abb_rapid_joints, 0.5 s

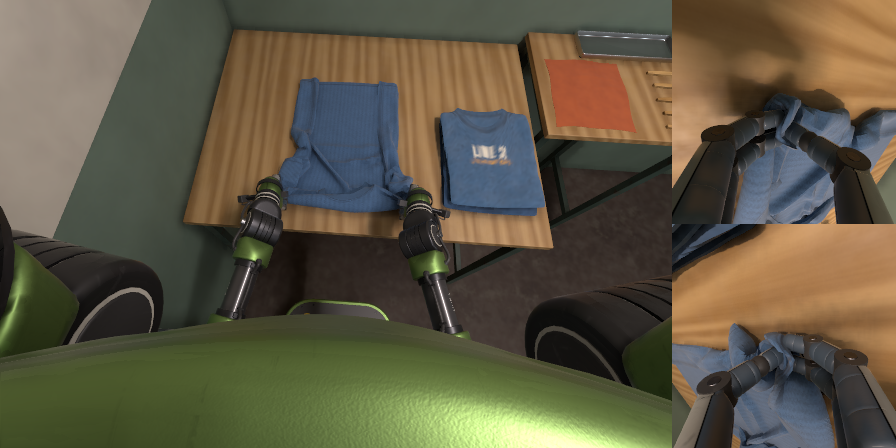R joints -14 -24 114 -40 -28 -132, 462 -175 34, 47 0 -88, -87 12 -47, 0, tips 0 -7 142, 12 7 144, -12 8 144. L joints -10 -25 114 -33 -25 -141, 465 192 36, 47 0 -88, 87 11 47, 0, tips 0 8 143, 12 -7 145, -12 -6 144. Torso joints 655. Base. Camera 86 4 834, 35 3 -94, 7 -100 0
T_ROB_R: MoveAbsJ [-14.4,-24.4,113.6,-40.5,-28.2,-132.1], vmax, fine, tool0;
T_ROB_R: g_MoveTo 0.0;
T_ROB_R: Set_thumb [0.0,-7.0,141.7];
T_ROB_R: Set_index [11.5,7.3,144.0];
T_ROB_R: Set_middle [-11.5,8.0,144.1];
T_ROB_L: MoveAbsJ [-9.8,-24.7,114.1,-32.5,-25.3,-141.4], vmax, fine, tool0;
T_ROB_L: g_MoveTo 0.0;
T_ROB_L: Set_thumb [0.0,7.9,142.6];
T_ROB_L: Set_index [11.5,-7.4,144.6];
T_ROB_L: Set_middle [-11.5,-5.8,144.2];
Set_torso [655.3];
Set_base [0.0,0.0,0.0];

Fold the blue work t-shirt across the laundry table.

T_ROB_R: MoveAbsJ [-18.1,-29.4,119.0,-43.8,-33.6,-126.6], vmax, fine, tool0;
T_ROB_R: Set_thumb [0.0,9.9,132.4];
T_ROB_R: Set_index [11.5,-6.0,137.9];
T_ROB_R: Set_middle [-11.5,-5.6,138.0];
T_ROB_L: MoveAbsJ [-12.3,-29.9,120.0,-34.9,-30.2,-137.4], vmax, fine, tool0;
T_ROB_L: g_MoveTo 0.5;
T_ROB_L: Set_thumb [0.0,-11.1,132.3];
T_ROB_L: Set_index [11.5,7.5,137.6];
T_ROB_L: Set_middle [-11.5,7.9,137.9];
Set_base [-0.2,0.0,0.0];
